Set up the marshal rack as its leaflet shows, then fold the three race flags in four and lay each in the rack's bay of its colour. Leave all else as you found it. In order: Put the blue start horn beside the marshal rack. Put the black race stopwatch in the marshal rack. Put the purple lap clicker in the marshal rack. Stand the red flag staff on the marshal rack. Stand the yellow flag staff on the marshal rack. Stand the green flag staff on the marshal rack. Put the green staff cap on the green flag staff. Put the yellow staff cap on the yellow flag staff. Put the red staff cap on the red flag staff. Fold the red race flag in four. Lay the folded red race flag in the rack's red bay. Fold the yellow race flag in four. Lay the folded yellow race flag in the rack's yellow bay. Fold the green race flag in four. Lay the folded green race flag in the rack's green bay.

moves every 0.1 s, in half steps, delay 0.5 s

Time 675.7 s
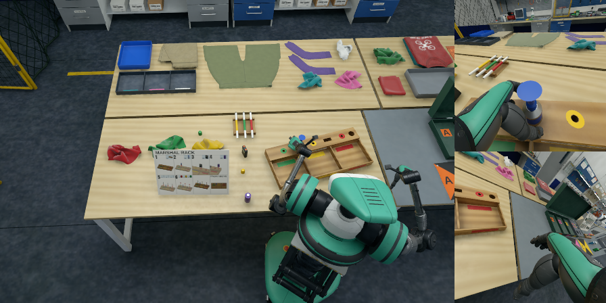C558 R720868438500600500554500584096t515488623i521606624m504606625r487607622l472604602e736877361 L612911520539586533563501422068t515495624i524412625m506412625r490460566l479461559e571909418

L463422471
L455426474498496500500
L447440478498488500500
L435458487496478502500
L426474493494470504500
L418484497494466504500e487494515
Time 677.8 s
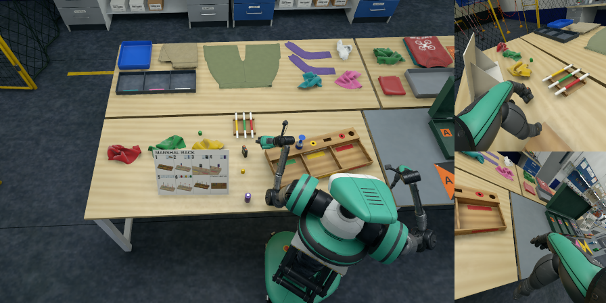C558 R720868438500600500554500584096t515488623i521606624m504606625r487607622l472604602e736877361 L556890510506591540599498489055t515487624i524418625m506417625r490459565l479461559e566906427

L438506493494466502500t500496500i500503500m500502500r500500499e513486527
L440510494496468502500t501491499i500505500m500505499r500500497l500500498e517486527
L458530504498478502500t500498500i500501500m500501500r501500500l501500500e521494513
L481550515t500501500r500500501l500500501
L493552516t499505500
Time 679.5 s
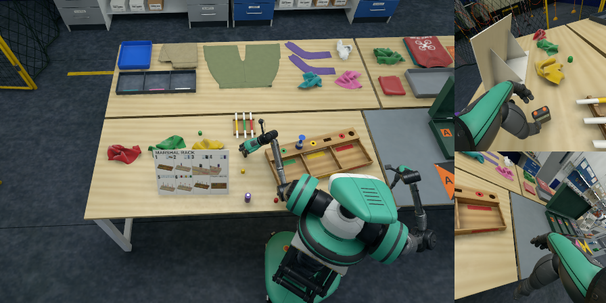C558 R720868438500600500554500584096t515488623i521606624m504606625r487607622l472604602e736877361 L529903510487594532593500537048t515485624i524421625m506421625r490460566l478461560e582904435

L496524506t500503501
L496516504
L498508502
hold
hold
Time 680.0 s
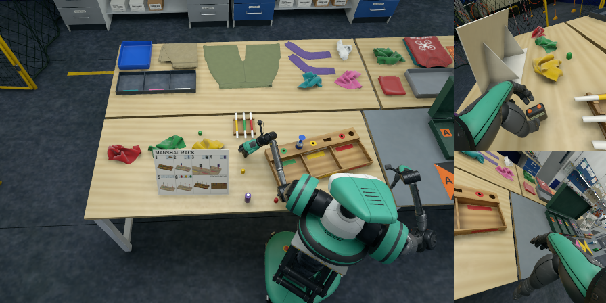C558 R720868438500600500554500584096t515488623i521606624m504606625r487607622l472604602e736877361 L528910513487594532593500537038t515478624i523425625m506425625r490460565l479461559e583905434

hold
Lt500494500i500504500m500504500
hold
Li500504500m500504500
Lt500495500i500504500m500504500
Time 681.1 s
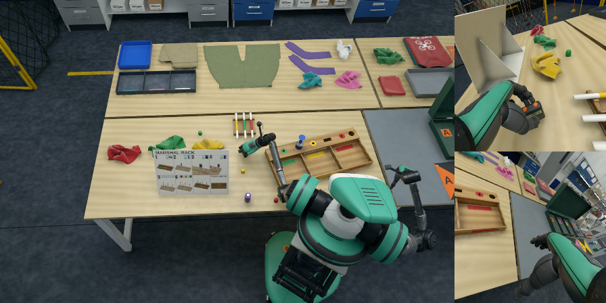C558 R720868438500600500554500584096t515488623i521606624m504606625r487607622l472604602e736877361 L528914514487594532593500537028t515474625i523431625m506431625r490460566l478461560e583905434

Lt500498499i500501500m500501500
Lt500490497i500503499m500503498r500500499l501500499
Lt501483494i499506498m500506497r500500497l501500497
Lt502479493i499509497m499509496
Lt502481493r500500497l501500497
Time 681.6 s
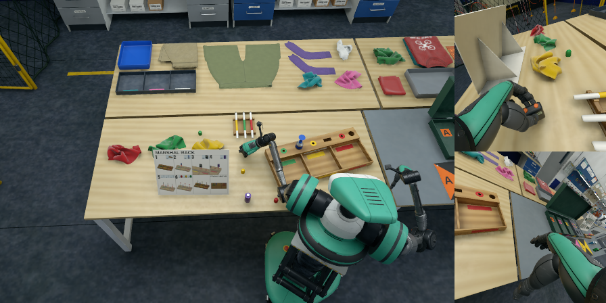C558 R720868438500600500554500584096t515488623i521606624m504606625r487607622l472604602e736877361 L528914514487594532593500537018t515469625i524436625m506437625r490460566l478461560e583905434

L500494500t502481493i498510497m499510496r500500497l501500497
L500474498
L500448498r500500497l500500498
L504426500500502500500r500500497l500500498e485486531
L510414504498504500500e483482535
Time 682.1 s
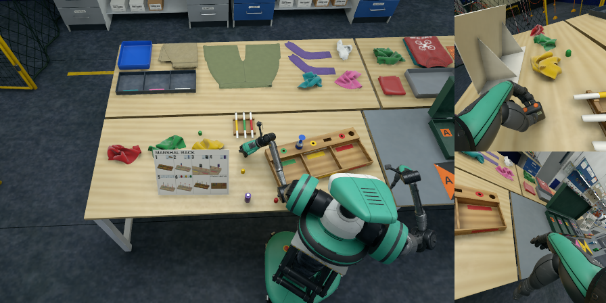C558 R720868438500600500554500584096t515488623i521606624m504606625r487607622l472604602e736877361 L528914514487594532593500537015t515467624i524437625m506437625r490460563l479461557e583905434

L534418509498514500500r500499498l500499498
L561430514500524500500
L577440517500528500500
L577440515500530498500t502482494r500499499l500499499
L575440515500530498500
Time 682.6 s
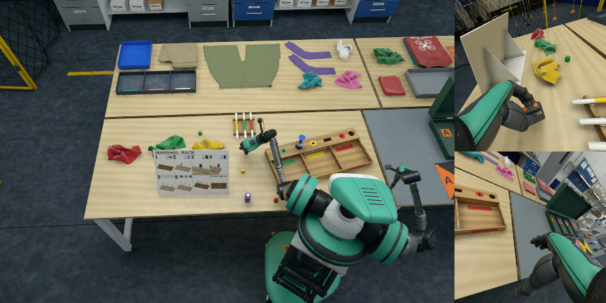C558 R720868438500600500554500584096t515488623i521606624m504606625r487607622l472604602e736877361 L528903514487594533593500536015t515466624i523437625m506437625r490460559l479461553e582904437

L573442515500530500500e537482525
L573442517500530500500r499499499l500499499e543478526
L575444517500530500500
L579458515500532500500
L582476511500532500500
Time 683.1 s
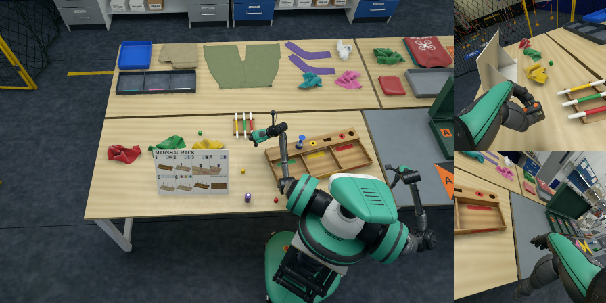C558 R720868438500600500554500584096t515488623i521606624m504606625r487607622l472604602e736877361 L544886517495594534599500515015t515467624i523437625m506437625r490459557l479459552e584900443

L584484509500534498500
L584486507500534498500
L584488507500536498500
L586490509502534500500
L586490511502534500500
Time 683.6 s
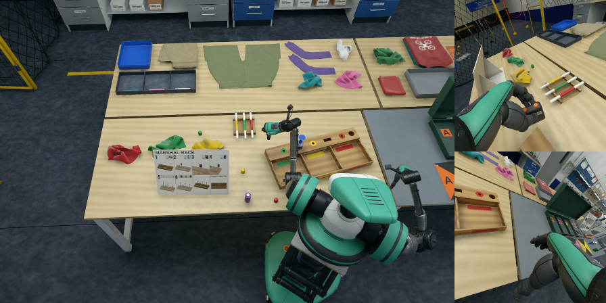C558 R720868438500600500554500584096t515488623i521606624m504606625r487607622l472604602e736877361 L564874521503594534599501489015t515467624i523437625m506437625r490458556l478458551e592895449

L586488511500534500500
L586486511500536498500
L588486510500536498500e514490507
L589494512500534500500e508494506
L589504514500532500500
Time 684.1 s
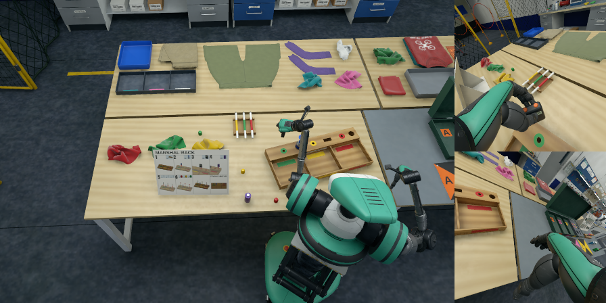C558 R720868438500600500554500584096t515488623i521606624m504606625r487607622l472604602e736877361 L586871523513594532592501460015t515467624i523437625m506437625r490458556l478458551e599895448

L591512516500532498500
L595514516500532498500
L595516516500534500500
L593516516502532500500
L595516516502532498500e506494504
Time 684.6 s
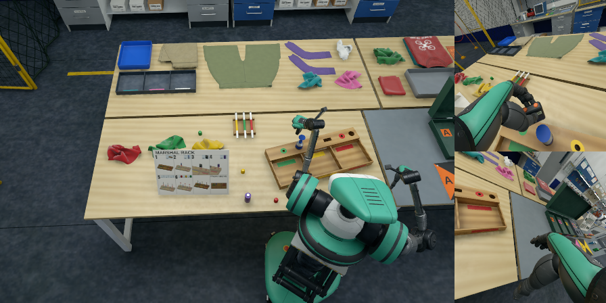C558 R720868438500600500554500584096t515488623i521606624m504606625r487607622l472604602e736877361 L609869526522594526576501434015t515467624i523437625m506437625r490458556l478458551e604893448

L595520516500532498500e483492519
L587534515500528500500e463498524
L577550515500524500500e453502522
L569564515500520498500e449502520
L563568515500518498500e449498520
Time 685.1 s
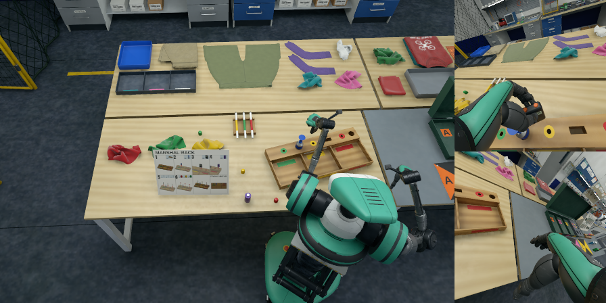C558 R720868438500600500554500584096t515488623i521606624m504606625r487607622l472604602e736877361 L633873529528594518554500416015t515467624i523437625m506437625r490458556l478458551e610891447

L548566510500514498500t501482494i499511496r500499500e453498518
L534560503500510498500e466504507
L516550499
L506540500
L498522502
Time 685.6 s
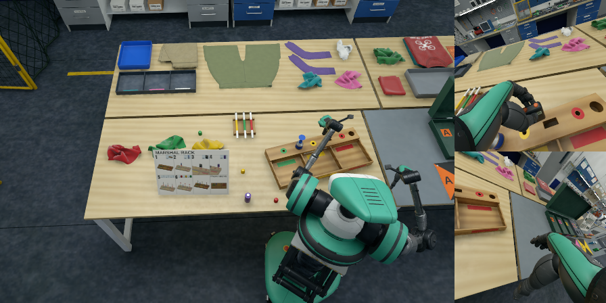C558 R720868438500600500554500584096t515488623i521606624m504606625r487607622l472604602e736877361 L655884533531594511534500406015t515467624i523437625m506437625r490458556l478458551e603890452

L498510500
hold
hold
hold
L500502500
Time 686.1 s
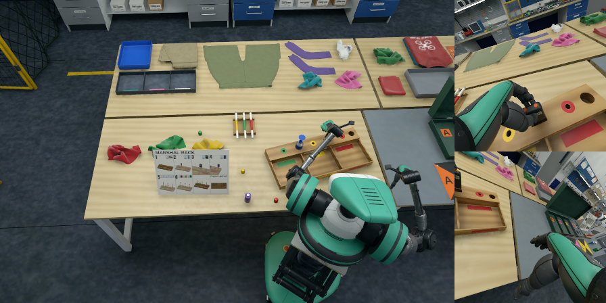C558 R720868438500600500554500584096t515488623i521606624m504606625r487607622l472604602e736877361 L661897534533594509528500404015t515467624i523438625m506437625r490457556l478458551e596891453

L500508502
L500516502498498500500
L500518500
L498520500
L498522500
L498522500
L500522500
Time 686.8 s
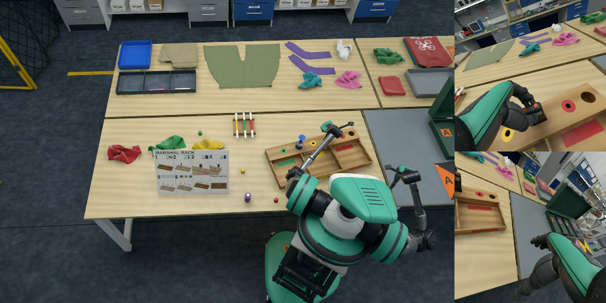C558 R720868438500600500554500584096t515488623i521606624m504606625r487607622l472604602e736877361 L661899534533594510528500404015t515467624i523438625m506437625r490457556l478458551e596891453

L500522500
L500524500
L500522500
L500520500
L500516500
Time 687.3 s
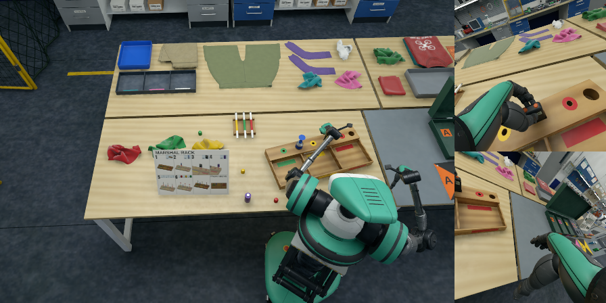C558 R720868438500600500554500584096t515488623i521606624m504606625r487607622l472604602e736877361 L661904534533594509529499404015t515467624i523438625m506437625r490457556l478458551e595893451

L500512500
L498510500
L498508500
hold
hold
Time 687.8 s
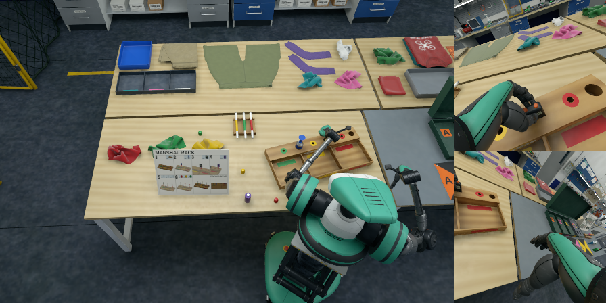C558 R720868438500600500554500584096t515488623i521606624m504606625r487607622l472604602e736877361 L661910534533594509529499404015t515467624i523438625m506437625r490457556l478458551e594894450

hold
L500502500t501490497i499505499m500505498
L500500498t500499500i500500501m500500501
Lt500501500i500499500m500499500
Lt500501500i500499500m500498500
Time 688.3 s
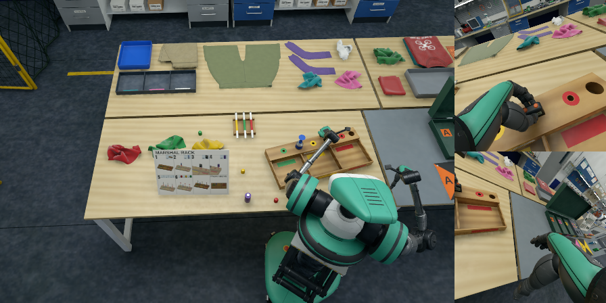C558 R720868438500600500554500584096t515488623i521606624m504606625r487607622l472604602e736877361 L661912534533594509529499404015t515467624i523438625m506437625r490457556l478458551e594895449

L500500500t500502499i500498499m500498499
Lt500502500i500497500m500497500
Lt500510500i500491500m500492500r500501502l500501503
Lt500513500i500488500m500489500r500502506
Li500492500r500501505l501502506
Lt500505500i500496500r500501503l500501504
Lm500499500r500500502l500500503
Lr500500502l500500502
Lr500500502
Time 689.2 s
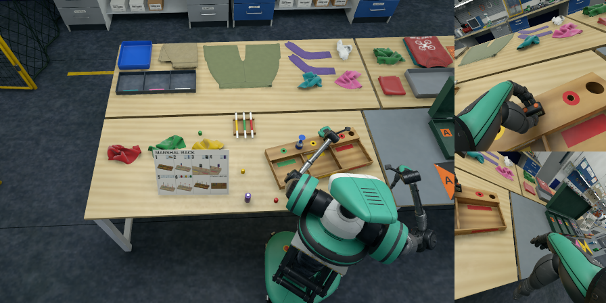C558 R720868438500600500554500584096t515488623i521606624m504606625r487607622l472604602e736877361 L661912534533594509529499404025t515472624i524432625m506432625r490457557l478458551e594895449

Lr500500502
Lr500500502l501500501
hold
hold
L494478498r500501501l500501501
L488452496
